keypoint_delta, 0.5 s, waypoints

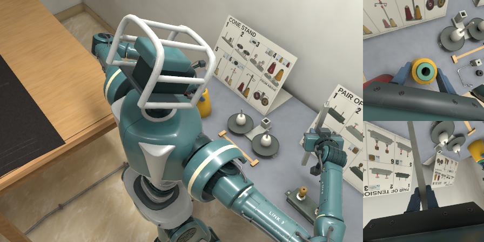R 395 977 715, 11 54 84, -99 0 12, 16. L 18 1146 1077, 48 88 2, 7 -2 -100, 62. Base. Camera 1271, -5 78 63, 100 6 0

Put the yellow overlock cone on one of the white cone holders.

R500500500491500501508499499 L509450479500500517503499482 B500500500
